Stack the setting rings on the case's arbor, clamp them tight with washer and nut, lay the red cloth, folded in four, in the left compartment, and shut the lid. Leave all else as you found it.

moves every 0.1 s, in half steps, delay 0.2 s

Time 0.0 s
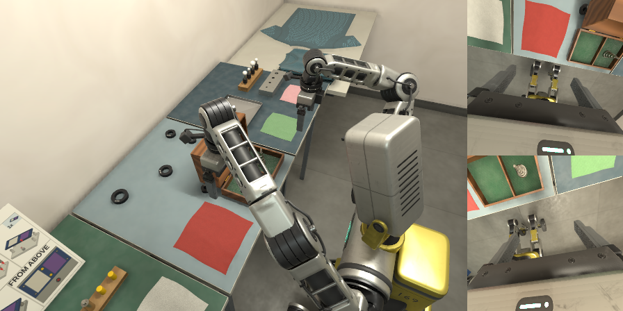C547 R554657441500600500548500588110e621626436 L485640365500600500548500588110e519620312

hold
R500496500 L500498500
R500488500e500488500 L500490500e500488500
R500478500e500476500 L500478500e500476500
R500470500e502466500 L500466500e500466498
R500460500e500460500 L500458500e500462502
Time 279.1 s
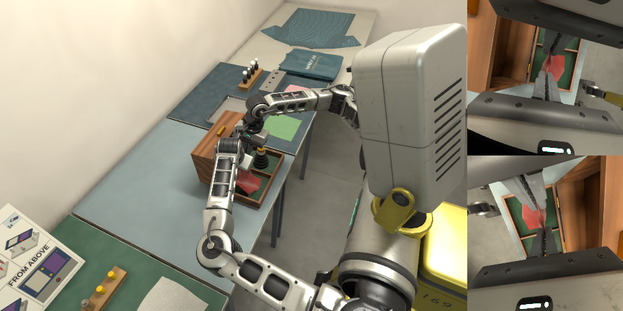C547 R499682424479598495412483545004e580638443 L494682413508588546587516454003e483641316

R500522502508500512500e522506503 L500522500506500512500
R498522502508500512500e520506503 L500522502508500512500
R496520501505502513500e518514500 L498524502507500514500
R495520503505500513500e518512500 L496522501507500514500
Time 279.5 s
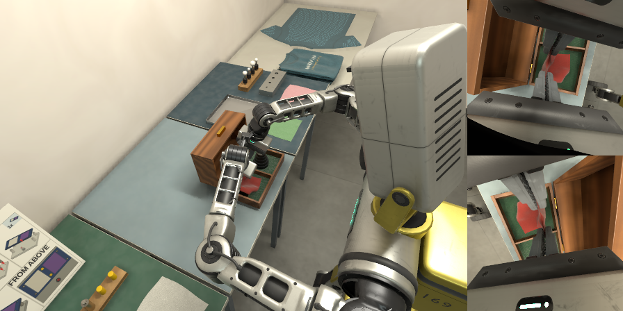C547 R499688424469595501414472544004e585639444 L494687412499586551585527455003e482644313

R497524503507500514500 L498526502506500512500
R496526501508500512500 L498526502506500512500
R496528501506500510500 L496526501506500512500
R497524503504500509500 L494524501506500510500
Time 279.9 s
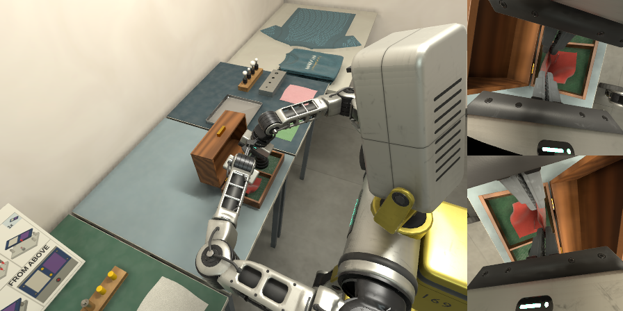C547 R498693425460591505418461542004e589641444 L493692413491583555582537457003e482646312

R498520502504500509500 L498520502505500507500
R498514502 L498514502503500507500
R500506500502500502500 Le500498500
R500502500
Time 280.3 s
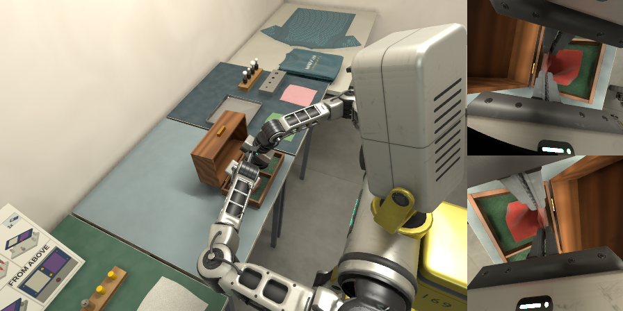C547 R498698425454588508421455541004e591644443 L492697413485580558579545459003e482649311

hold
hold
L500500500
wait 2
R502504500 L502504500
R506508499 L506510499
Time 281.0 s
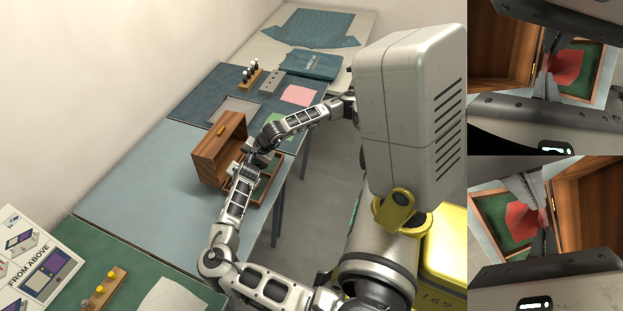C547 R498698425453588509421454541004e591644443 L492698413485580558579545459003e482649311

R510514500502500502500 L508516500502500502500
R513518499 L511518498
R513520499 L513520499
R512520501 L512520501
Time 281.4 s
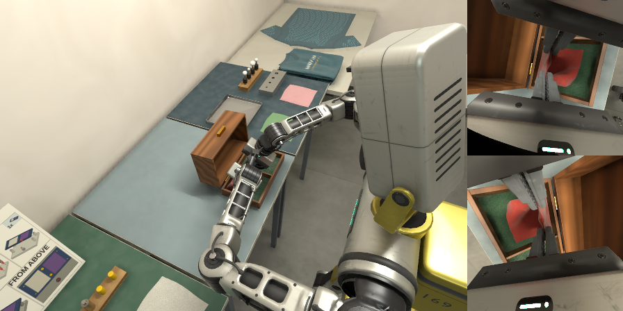C547 R499700425453588509421453540004e593645443 L493699413484579559579546459003e483650311

R512520501 L512520501
R512520501 L512520501
R513520499 L513520499
R513518499 L513520499
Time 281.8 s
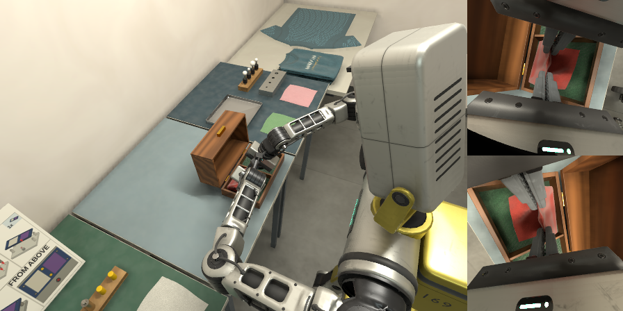C547 R502705425452587509422453540004e595646443 L496705413484579559579546459003e484653312

R511520498 L511520498
R509520498 L509520498
R506518499 L507518497
R506516499 L506516499
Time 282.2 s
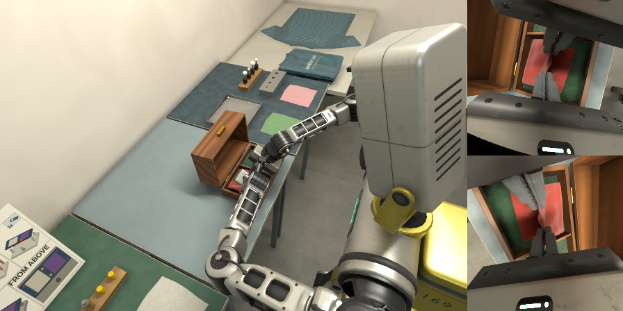C547 R504710425452587509422453540004e597647443 L499709413484579559579546459003e486656312

R504514499 L504512499
R502508500 L504508499
R500504500
L500502500
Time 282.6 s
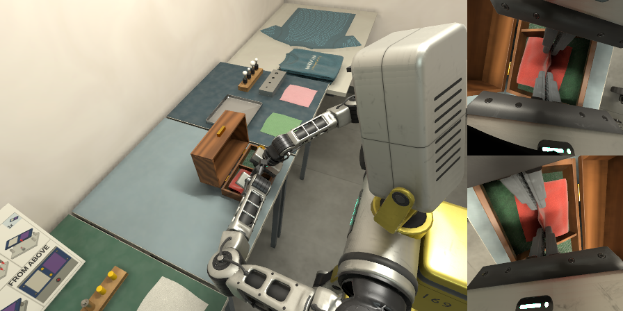C547 R505713425452587509422453540004e598648442 L500712413484579559579546459003e487658312

hold
hold
hold
R502498498500500500506 L500498500500500500515
R505498497500500500513 L502498498500500502514
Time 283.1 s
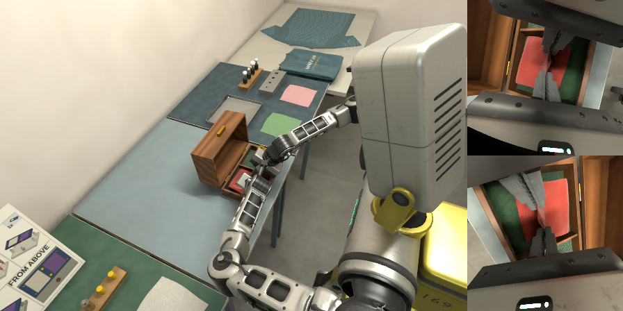C547 R505713425452587509422453540004e598648442 L500713413484579559579546459003e487658312

R504498499 L502496498
R502496498500500500507 L504496499500500500507
R503496497 L505496497
R505496497500500500505 L505496497500500500510
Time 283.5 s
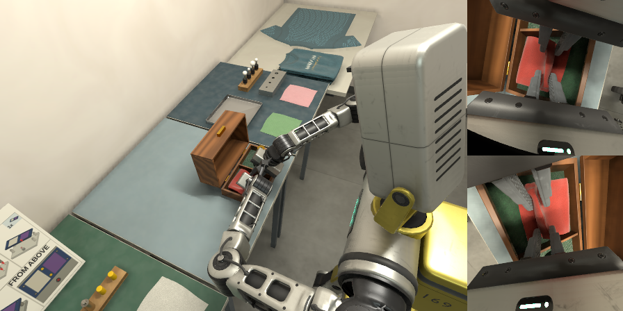C547 R506713424452587509422453540024e599648442 L500712412483579559578547459017e487658312

R504496499 L502496498
R502496498 L502496498
hold
hold
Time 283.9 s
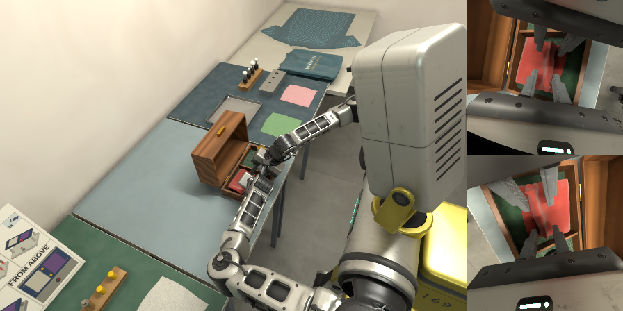C547 R507712424452587509422453540029e599648442 L501711412483579559578547459030e487658312

hold
R508490500 L502488492e491488496
R513480499500500500504 L504474481500500500504
R509480498499500494500 L507464471
R503484497497502487500 L510458467
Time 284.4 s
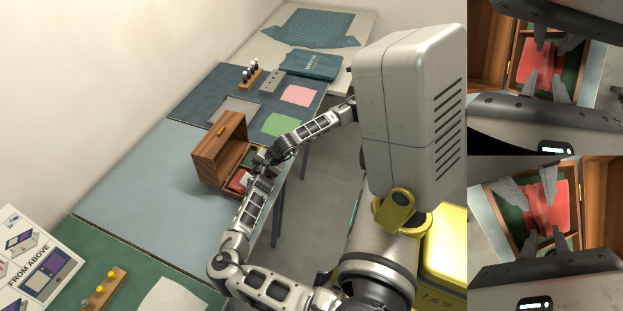C547 R508711424452587509421453540029e600647443 L502710411483579559578547459030e486657311

R497490497495502485500e473494502 L508458465
R495496495496500483500e467492503 L506458464
R493498494496500483500 L506456464
R492498492498502483500 L506456464500500500504
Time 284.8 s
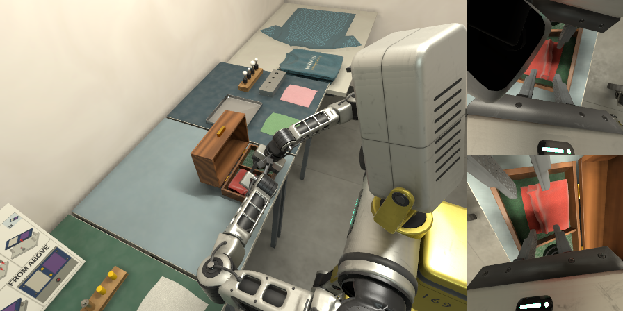C547 R509707423458590508419459542033e598645443 L503702405483579559578547459034e481653306

R491498494498502483500 L506456464
R493500494496502483500 L507458463
R493502494496502481500 L507460461
R493502494496500483505 L505460460500500500504
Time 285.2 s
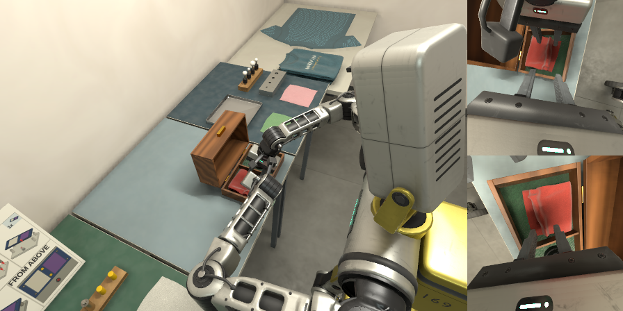C547 R507707422470595506415471543033e590645443 L505692397483579559578547459038e477649301

R494504492496500483500 L503462460
R494506492496502483500 L504462458
R492506490498502483497 L504464458e486472472
R492506492498502483500 L503468460e488476473
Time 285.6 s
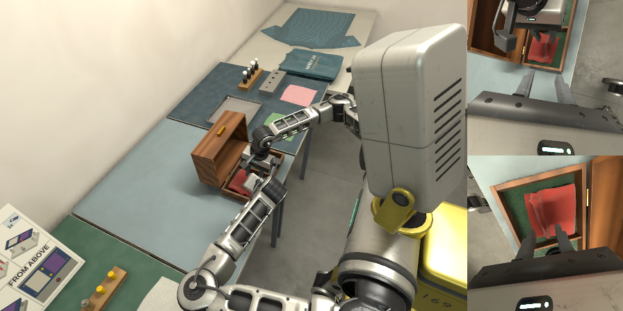C547 R505707420486599503412486545038e582646442 L506682387483579559578547459042e474645295

R495506493497500487500 L501476467
R497504495498500491500 L501484478498500500506
hold
L500498498500500500497
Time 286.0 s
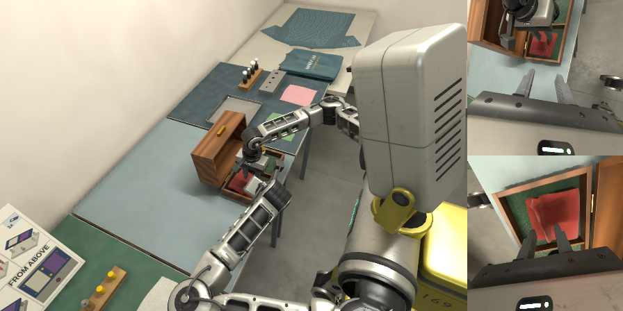C547 R504709418498600500411498546035e574647439 L507675378483579559578547459042e471641289

hold
hold
hold
hold
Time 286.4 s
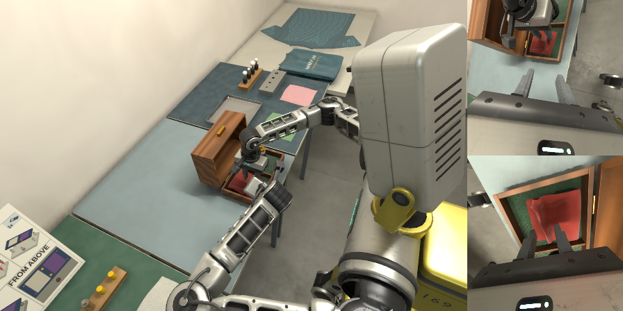C547 R504709418499600500411500546035e573647439 L507674377483579559578547459044e471640288

R502508500500500500486
R502514502500500500481
R502516502
R500514500
R498514502
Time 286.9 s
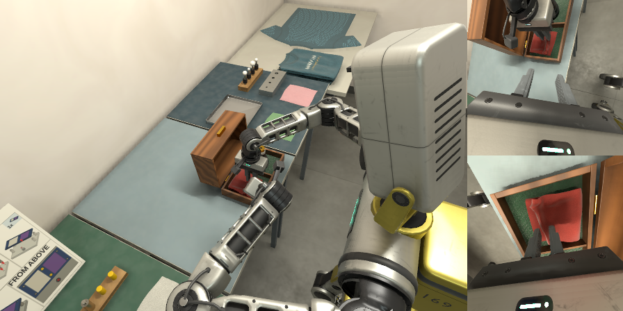C547 R504710418499600500411499546016e573647439 L507674377483579559578547459044e471640288

R497514503
R495514503
R495512503
R496512501
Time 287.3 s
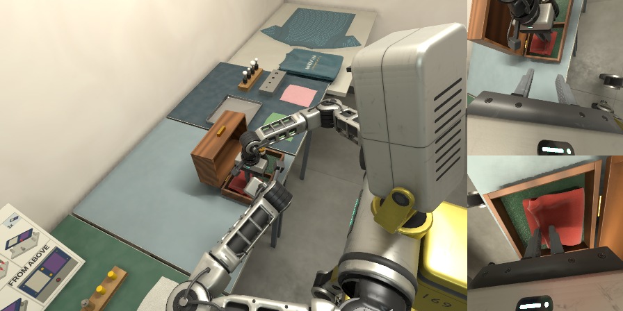C547 R504714419500600500411500546016e573649438 L507674377483579559578547459044e471640288

R496510501
R496506501
hold
hold
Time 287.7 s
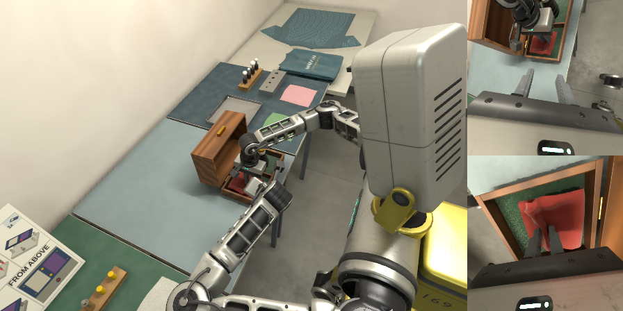C547 R503716419500600500411500546016e572650438 L507674377483579559578547459044e471640288

hold
R500502500
hold
R500504500
R500506500
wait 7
R502504498
R504504499500500498504
R504504499
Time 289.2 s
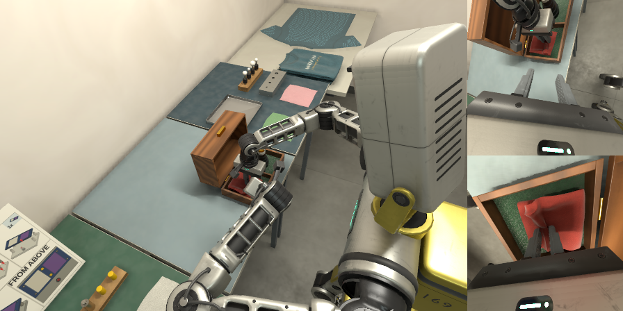C547 R502717419499600500411499546016e572650437 L507674377483579559578547459044e471640288

R504504499498500498503
R505506497
R505504497500500500503
R507504497
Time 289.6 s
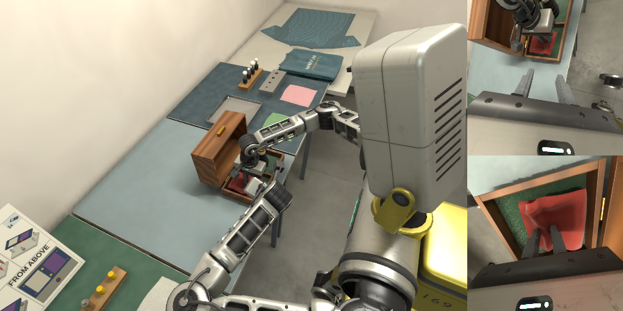C547 R503717419500600500411500546023e572650437 L507674377483579559578547459044e471640288

R504506499498500498504
R504506499498500498500
R504506499500500500503
R507506497
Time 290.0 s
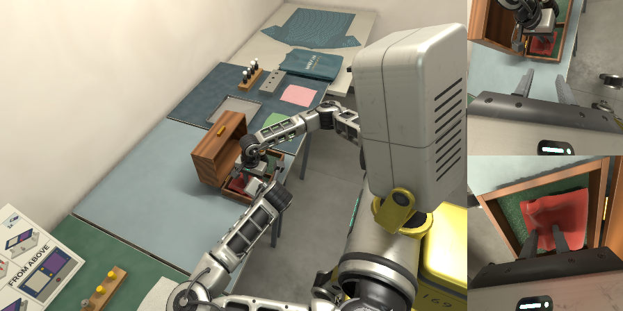C547 R504717419500600500411501546030e572650438 L507674377483579559578547459044e471640288

R507504497500500498504
hold
R504506499500500498503
hold
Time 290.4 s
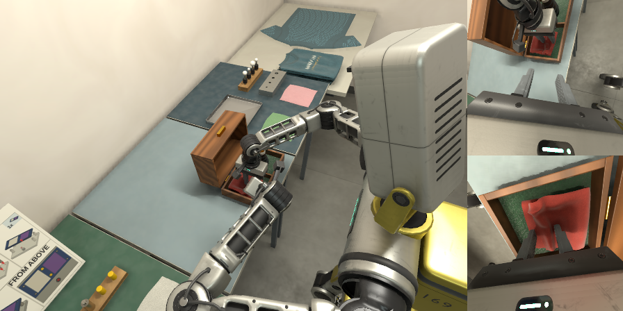C547 R504717418500600500411500546036e573650438 L507674377483579559578547459044e471640288

R502504500498500500500
hold
hold
hold
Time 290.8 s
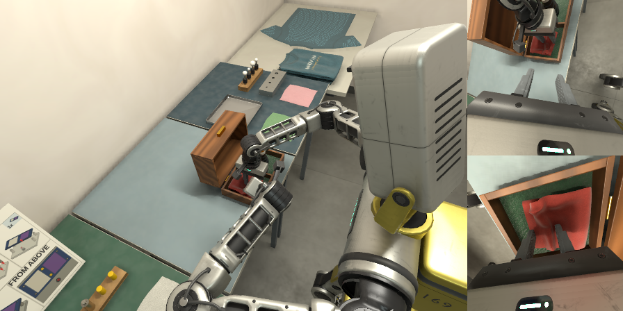C547 R505717418500600500411500546039e573650438 L507674377483579559578547459044e471640288

R502492500500500498500
R503480505500500498490
R499474512500500500493
R497476520500500500477
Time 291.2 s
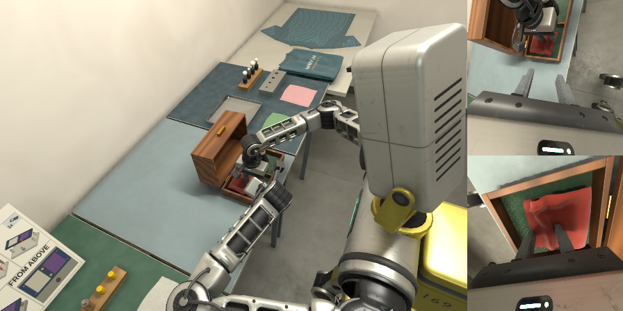C547 R505716418501600500411501546039e573650438 L507674377483579559578547459044e471640288

R499484522
R499496522
R501508515
R503514507
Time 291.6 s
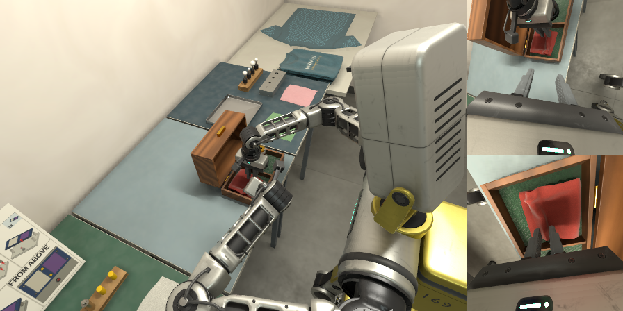C547 R505711422501600500411501546016e574648439 L507674377483579559578547459044e471640288

R502518502
R500518502
R500516500
R500512500
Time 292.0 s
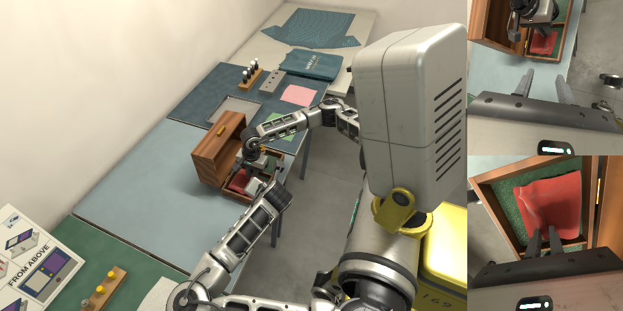C547 R505714424501600500411501546016e574648439 L507674377483579559578547459044e471640288

R500508500
hold
hold
hold
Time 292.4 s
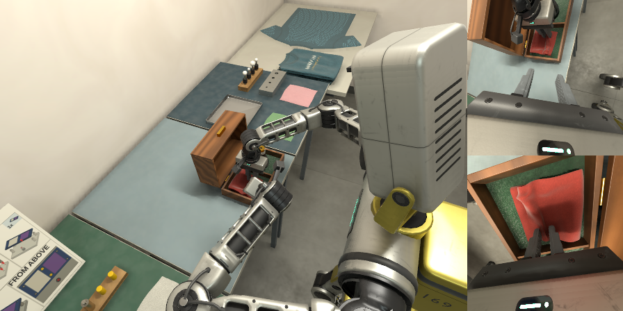C547 R505716424501600500411501546016e574649439 L507674377483579559578547459044e471640288

hold
R500504500
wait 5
R500506500
hold
hold
hold
R502504498
R504504499500500500503
hold
R504504499500500498503
R505504497
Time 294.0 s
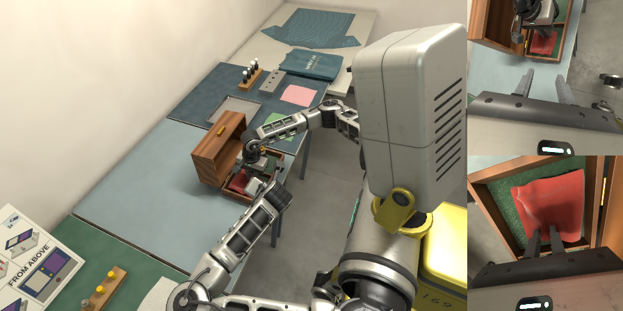C547 R505717424500600500411500546019e574650439 L507674377483579559578547459044e471640288

R505504497498500498503
hold
R504506499
hold
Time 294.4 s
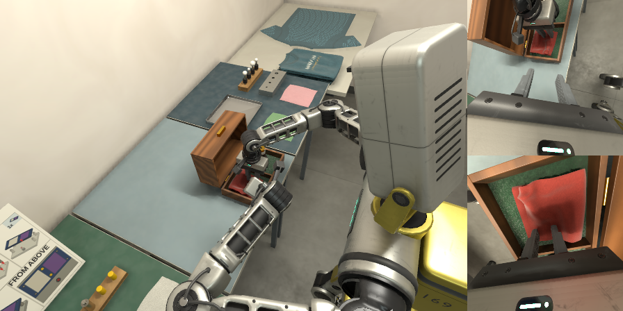C547 R506717424501600500411501546025e574650439 L507674377483579559578547459044e471640288

R505504497500500500505
R507504497
R505506497
hold
R504504499498500498505
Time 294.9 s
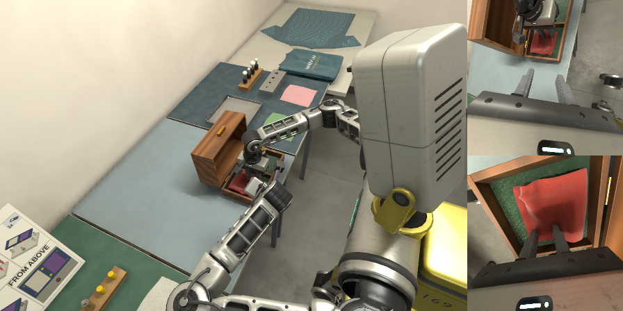C547 R506717423501600500411501546030e575650439 L507674377483579559578547459044e471640288

hold
hold
hold
hold
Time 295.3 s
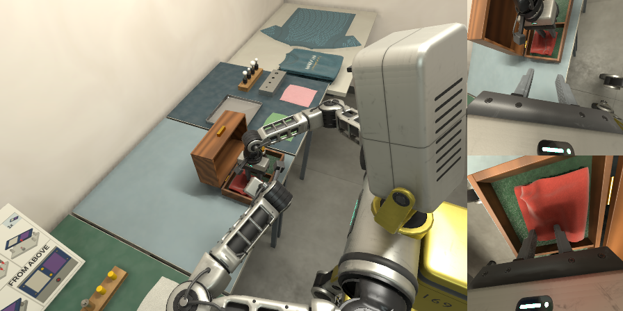C547 R507717423501600500411501546035e575650439 L507674377483579559578547459044e471640288

hold
R504484499
R504460499500498500504
R502438500500488500500
R504428501500478500504
R502426500500472500500
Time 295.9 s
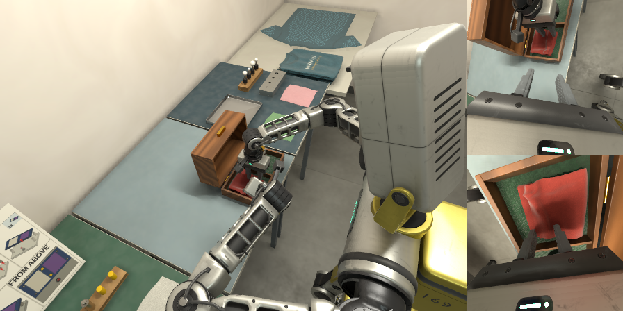C547 R507713423501600500411501545039e576648440 L507674377483579559578547459044e471640288

R502432502500470500504
R502438502500468500500
R501444504500468500503
R501448506502470500500
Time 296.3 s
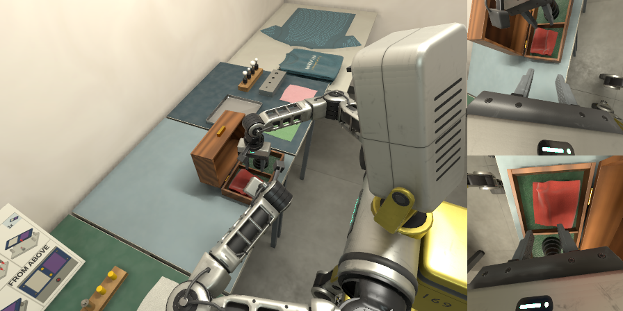C547 R508697423501600500404501527047e577642441 L507674377483579559578547459044e471640288

R498448508502470500504
R496450509500470500500
R493454511500470500503
R489458512500470500500
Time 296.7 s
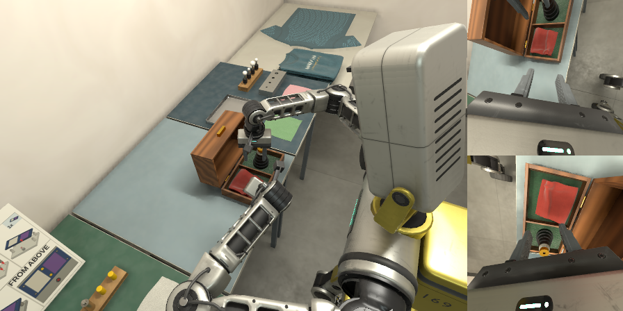C547 R508684424500600501400500503054e577637442 L507674377483579559578547459044e471640288

R489460512500470500503
R489462514500470500500
R486466515502470500504
R486470515502470500500
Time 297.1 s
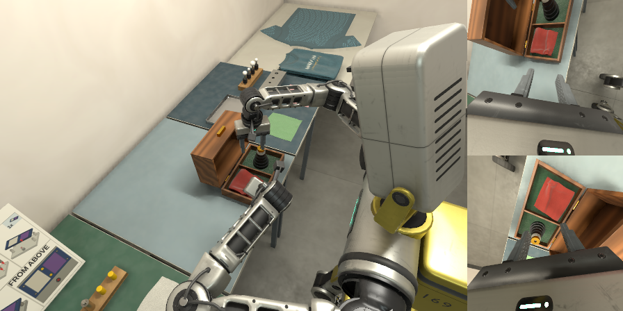C547 R506675427500600501402500479060e575633442 L507674377483579559578547459044e471640288

R486474515500470500500
R482478514500470502500
R480480516502470502504
R478482517502470500500
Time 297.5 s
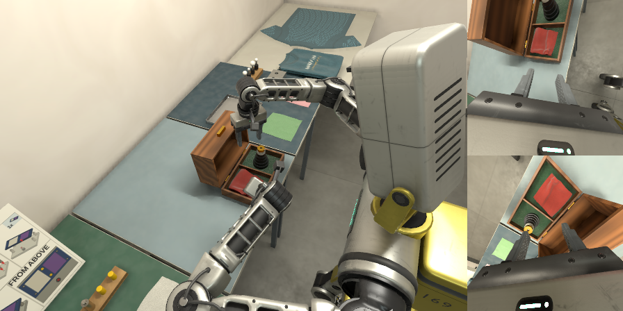C547 R503668430500600502410500457064e572630441 L507674377483579559578547459044e471640288

R473482518500470500500
R470484522500470500500
R468486523502470500504
R464490524502470502500
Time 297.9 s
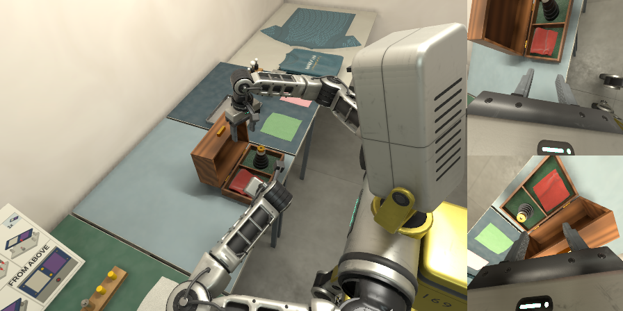C547 R498663434499600502422500437068e568627440 L507674377483579559578547459044e471640288

R459494526502470502500
R452502528502470500500
R448508529502472500500
R457512525502478500500
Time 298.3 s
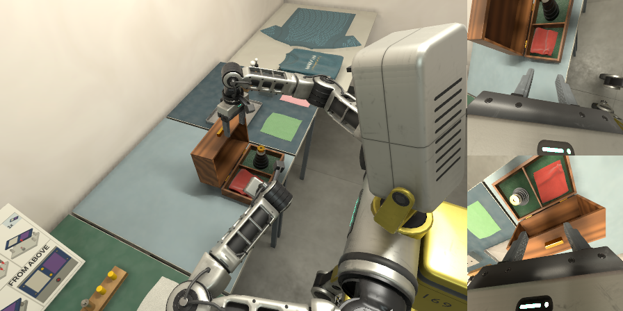C547 R490661439498600502439500421072e561625436 L507674377483579559578547459044e471640288

R471514518502486502500
R486510509500494502500
R495504503
hold
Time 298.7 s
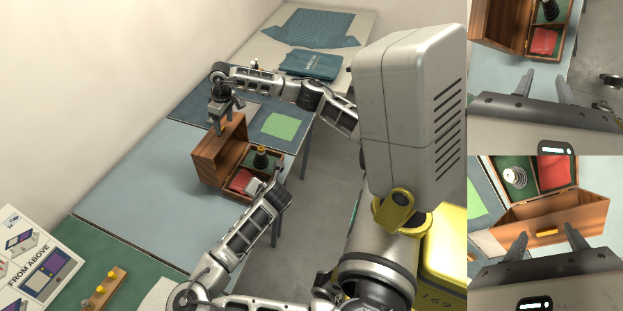C547 R481663445497600502453500412072e552624431 L507674377483579559578547459044e471640288

hold
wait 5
R498504502500500500503
R496510501500500500494
R494516501500498498500
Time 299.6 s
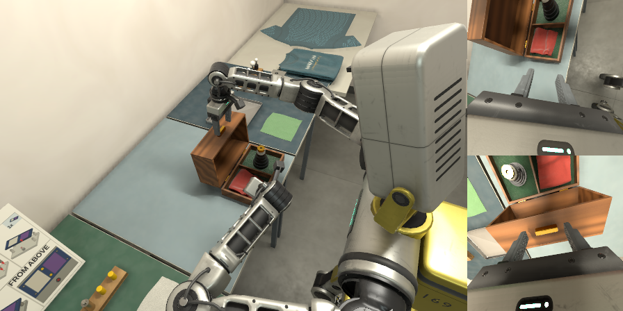C547 R480664445497600502454500411072e551624430 L507674377483579559578547459044e471640288

R496520501500498498497
R498520500
R500518500
R500514500
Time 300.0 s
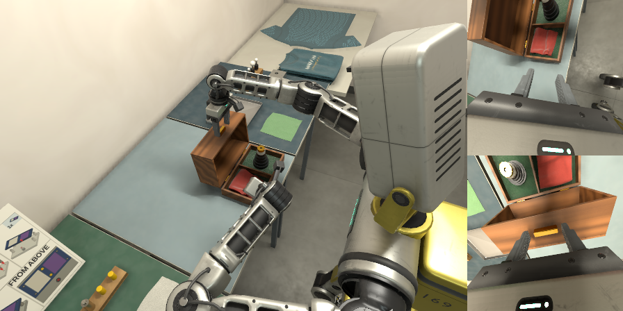C547 R479667445498600502454500411063e550625429 L507674377483579559578547459044e471640288

R500510500
hold
R500502500500500500503
hold
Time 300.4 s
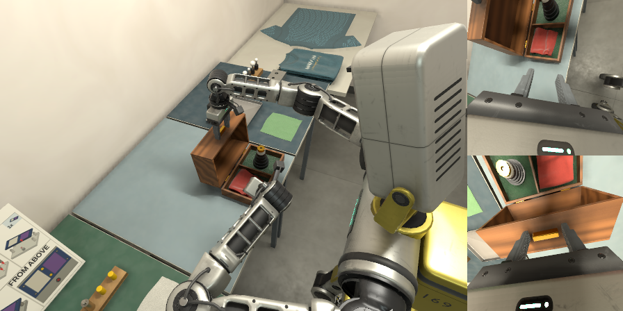C547 R479670445498600502454500411063e550627429 L507674377483579559578547459044e471640288

R500500500500500502496
hold
R500500500500500500500
hold
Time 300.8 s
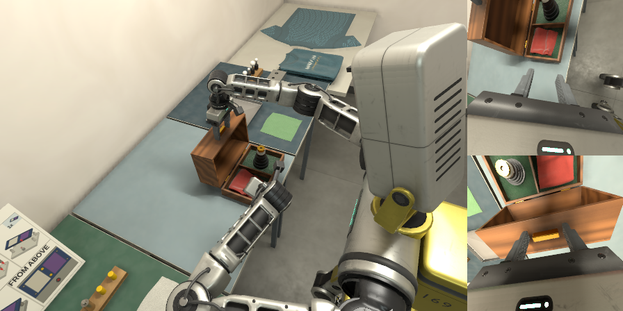C547 R479671445497600502454500411066e551627430 L507674377483579559578547459044e471640288

hold
hold
R498498500500500500496
R498496500
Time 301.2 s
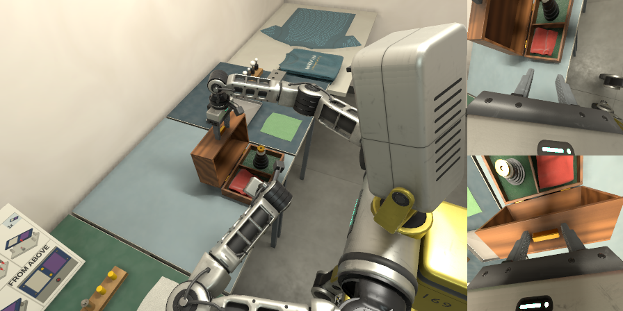C547 R479671445497600502454500411062e551627430 L507674377483579559578547459044e471640288

R498496500500500500496
hold
R500500500500500500496
hold
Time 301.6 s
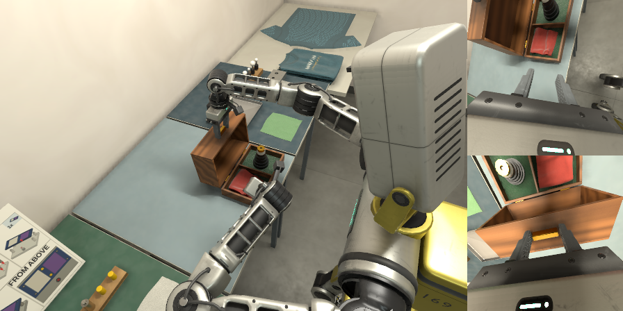C547 R479670445497600502454500411054e550626429 L507674377483579559578547459044e471640288

R500502500500500500496
hold
R500502498500500500496
hold
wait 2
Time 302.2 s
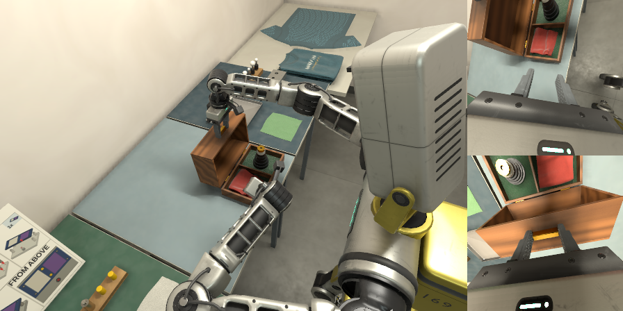C547 R479670445497600502454500411050e550626429 L507674377483579559578547459044e471640288

hold
R507498495500500502500
R514496491502500502500
R524494487503500505500
R531494482503500507500
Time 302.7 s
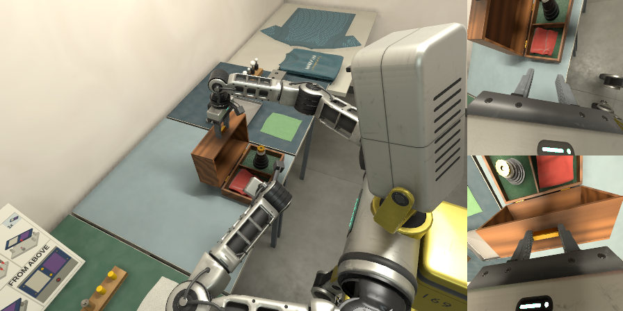C547 R480670445496600502454500411050e551627430 L507674377483579559578547459044e471640288

R535494481503500507500
R536496479503500505500
R536498479503500505500
R536500479503500507500
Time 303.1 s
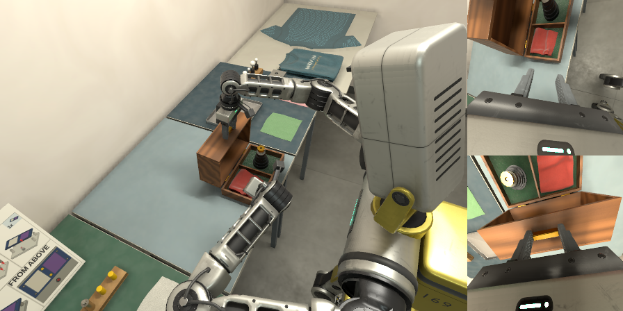C547 R486668441490599505455500411050e561628437 L507674377483579559578547459044e471640288

R533502481505500507500
R533504481505500507500
R533506481503500505500
R531508480503500505500
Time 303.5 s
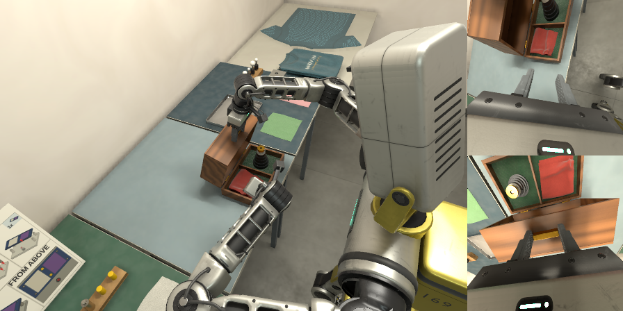C547 R494668437484598508454500411050e572630441 L507674377483579559578547459044e471640288

R531510480503500507500
R531512480505500507500
R531512482505500507500
R529514482503500505500
